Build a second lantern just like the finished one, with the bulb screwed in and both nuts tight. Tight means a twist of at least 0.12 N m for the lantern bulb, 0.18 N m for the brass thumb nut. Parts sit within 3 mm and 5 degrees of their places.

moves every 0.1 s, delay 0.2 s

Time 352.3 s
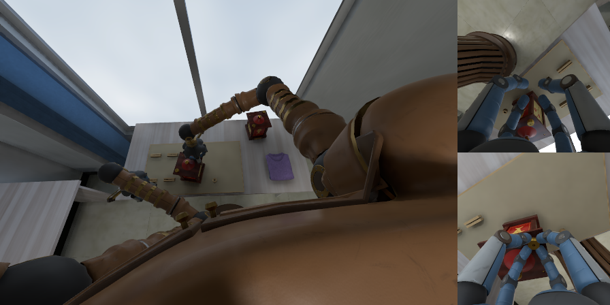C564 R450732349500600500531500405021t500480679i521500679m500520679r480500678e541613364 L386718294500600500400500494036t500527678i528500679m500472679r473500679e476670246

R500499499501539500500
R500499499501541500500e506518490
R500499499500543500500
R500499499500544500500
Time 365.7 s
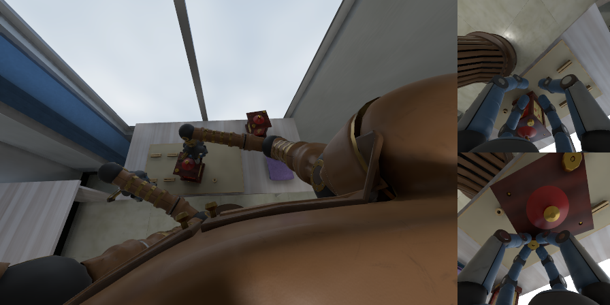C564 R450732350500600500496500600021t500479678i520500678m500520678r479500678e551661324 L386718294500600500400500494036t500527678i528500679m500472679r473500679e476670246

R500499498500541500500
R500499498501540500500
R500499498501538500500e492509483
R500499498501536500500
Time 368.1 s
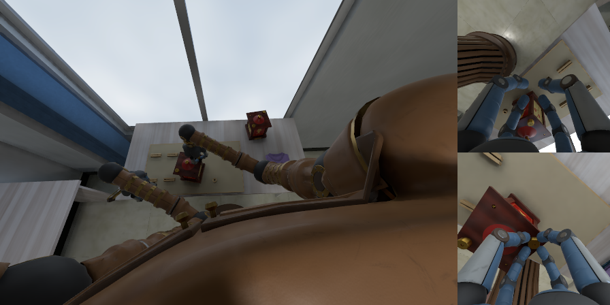C564 R450732350500600500599500483030t500475678i524499678m500524678r475500678e543672302 L386718295500600500400500494036t500527678i528500679m500472679r473500679e476670247

R500499499500499500500i502501501
R500498499500493500500
R501496499500486500500
R501497500500477500500t500499500
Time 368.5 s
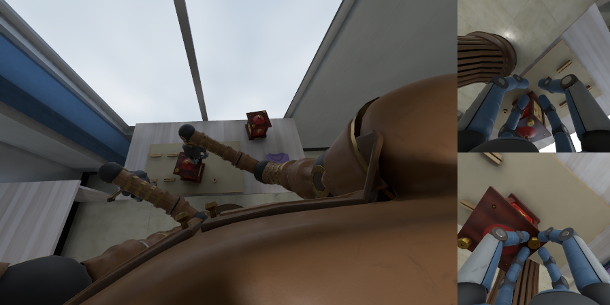C564 R450732350500600500599500486034t500473678i526500678m500527679r473500678e543671303 L386718295500600500400500494036t500527678i528500679m500472679r473500679e476670247

R501498500500469500500e505495513
R501499499500464500500
R501499499500462500500e507493517
R500499499500460500500
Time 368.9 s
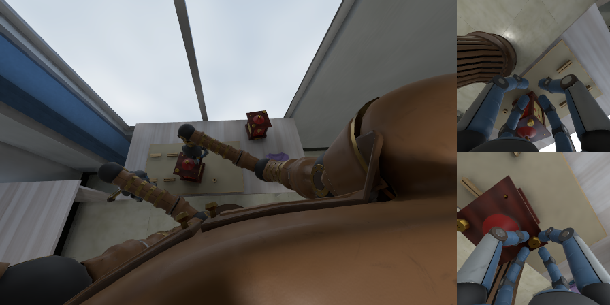C564 R450731350500600501597499525035t500472678i527500678m500527679r473500678e545670307 L386718295500600500400500494036t500527678i528500679m500472679r473500679e476670247

R500499500500458500500e508490521
R501499500499456500500
R501499500499455500500e508487525
R501499499499454500500
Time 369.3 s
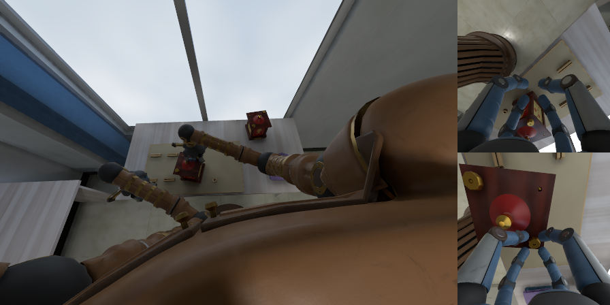C564 R450731350500600501570499572035t500472678i527500678m500527679r473500678e547667313 L386718295500600500400500494036t500527678i528500679m500472679r473500679e476670247

R500499499499453500500e507483529
R500500499499451500500
R500500499499450500500e505479530
R500499499499450500500
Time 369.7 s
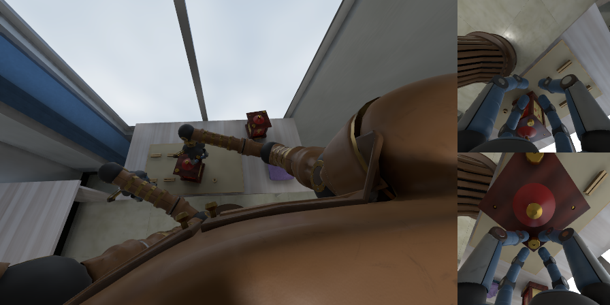C564 R450731350500600501506499600035t500472678i527500678m500527679r473500678e551661324 L386718294500600500400500494036t500527678i528500679m500472679r473500679e476670247

R500498500500449500500e502475531
R500498499499448500500
R501499499499448500500e499473529
R501499500499448500500
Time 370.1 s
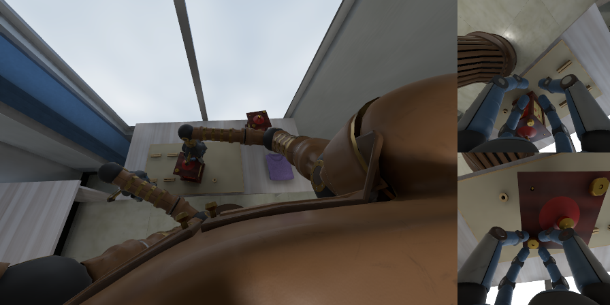C564 R450731350500600501434499575035t500472678i527500678m500527679r473500678e553652336 L386718294500600500400500494036t500527678i528500679m500472679r473500679e476670246

R500499500499447500500
R500499499499447500500e494472523
R500498499499448500500
R500498500499448500500
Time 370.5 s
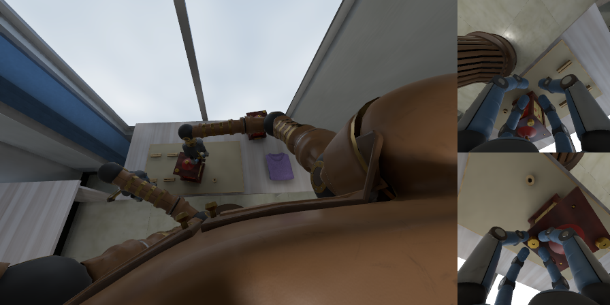C564 R450731350500600500400500504035t500472678i527500678m500527679r473500678e552640348 L386718294500600500400500494036t500527678i528500679m500472679r473500679e476670246

R500499499500448500500e491473518
R501499498500449500500
R500499498499450500500
R500499499499451500500e489476513
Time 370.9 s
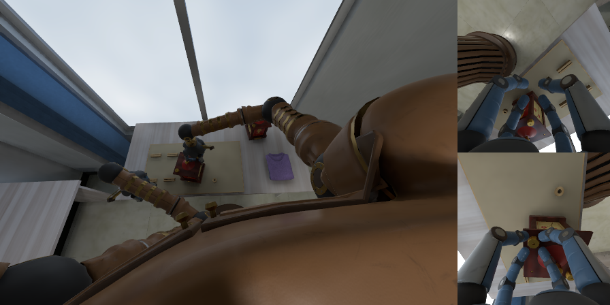C564 R450731350500600500428501430035t500472678i527500678m500527679r473500678e548628357 L386718294500600500400500494036t500527678i528500679m500472679r473500679e476670246

R501499500500452500500
R500498499500453500500
R500499499499454500500
R500499499500456500500e488480508
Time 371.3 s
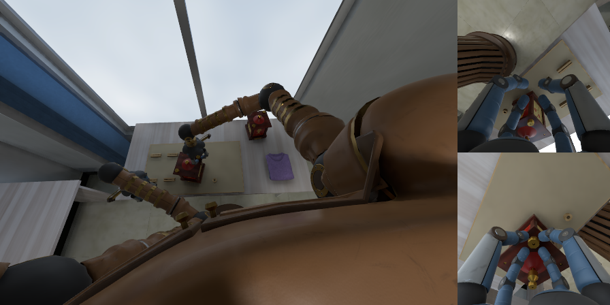C564 R450731350500600501496501400035t500472678i527500678m500527679r473500678e544617363 L386718294500600500400500494036t500527678i528500679m500472679r473500679e476670246

R501499499500458500500
R501498500500459500500
R501499500500461500500
R501499500500463500500e491484504
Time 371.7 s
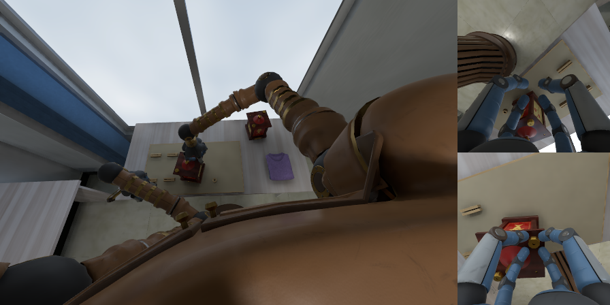C564 R450731349500600501560500420035t500472678i527500678m500527679r473500678e539609366 L386718294500600500400500494036t500527678i528500679m500472679r473500679e476670246

R500499499499466500500
R500501499499474500500
R501503499500482500500
R500501499500491500500
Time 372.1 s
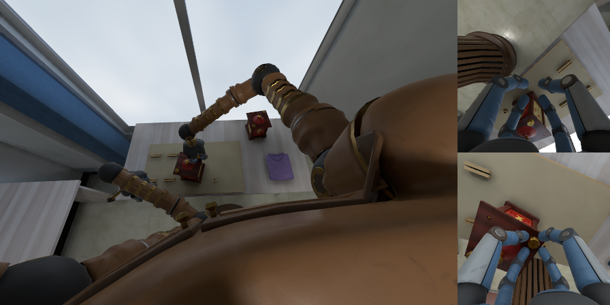C564 R450731350500600500594500465035t500472678i527500678m500527679r473500678e535602368 L386718294500600500400500494036t500527678i528500679m500472679r473500679e476670246

R500500499
R501499499500500500500
R501499499
Rt500502500i498500500m500498500r502500500
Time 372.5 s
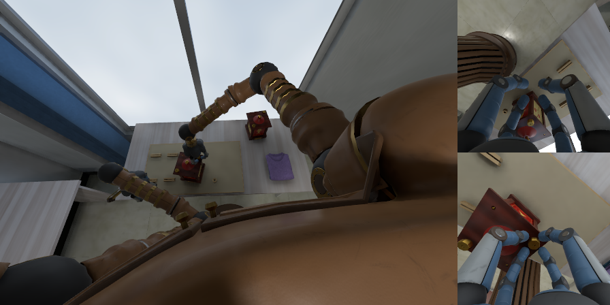C564 R450732350500600500598500482035t500472678i527500678m500527679r473500678e534602368 L386718294500600500400500494036t500527678i528500679m500472679r473500679e476670246

Rt500507500i492500500m500492500r507500500
Ri495500500m500495500r505500500
Rt500503499i495500498m500495498r505500498
Rt500501500i498500500m500498500r501500500
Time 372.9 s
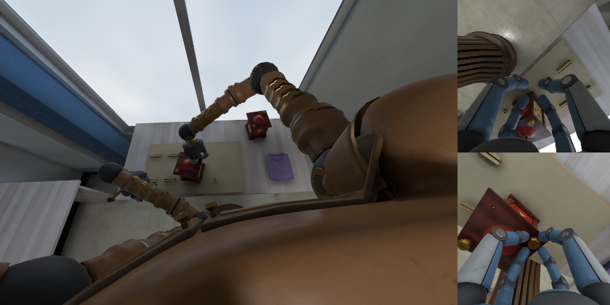C564 R450732350500600500598500482031t500474678i525500679m500525679r474500678e534602368 L386718294500600500400500494036t500527678i528500679m500472679r473500679e476670246

Rt500499500i501500500m499500500r499500500
Rt500503499i496500498m500496498r504500498
Rt500506497i491500495m500491495r508500496
Rt500507497i490500495m500490495r509500496
hold
Rr508500496
hold
Rr509500496
R500499499500504500500i491500496m500490495
R501500499500509500500
